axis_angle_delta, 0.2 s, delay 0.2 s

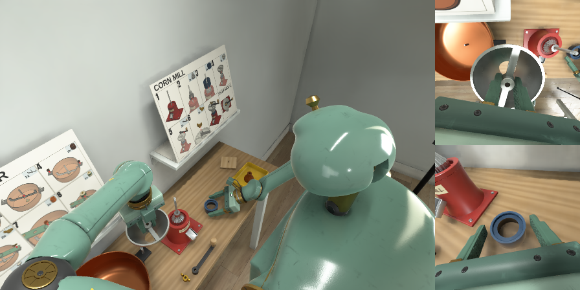R 479 -146 28, 66 56 -50, 65 -76 -1, 79. L 452 162 282, 1 0 -100, -14 -99 0, 22. Base. Camera 32 344 954, 49 -57 -66, -76 -65 0

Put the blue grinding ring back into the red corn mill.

right position: 0.0 0.0 0.0; rotation: -0.47 -0.06 -0.88 0.1; gripper: 6.2
left position: 0.0 0.0 0.1; gripper: 0.0
base: 0.0 0.0 0.0
